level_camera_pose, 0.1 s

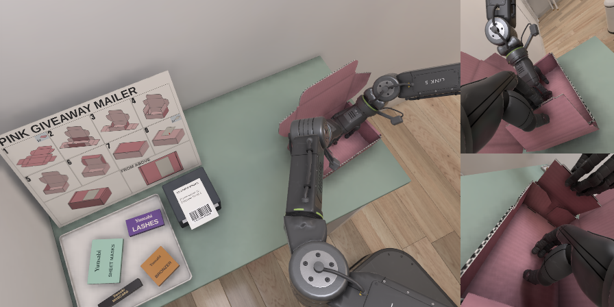R 323 943 477, 0 100 -5, -91 -2 -41, 30, tips 13 18 105, 18 60 106, 4 62 106, -10 61 102, -23 62 92. L 242 842 404, 0 100 0, -72 0 -69, 5, tips 12 -22 105, 18 -39 104, 5 -41 103, -11 -43 103, -22 -46 92. Base. Camera 1738, 0 91 41, 100 0 0
R581736369500600495409498459030t500500500i500500500m500500500r500500500l500500500 L561710351500600500428500431005t500500500i500500500m500500500r500500500l500500500 B500500500

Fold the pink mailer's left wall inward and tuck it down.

R581737369500600495409498459039t501493500i500500499m500502501 L560705351500600500428500431008t500501500i500498501m500498500r500498500l499497500
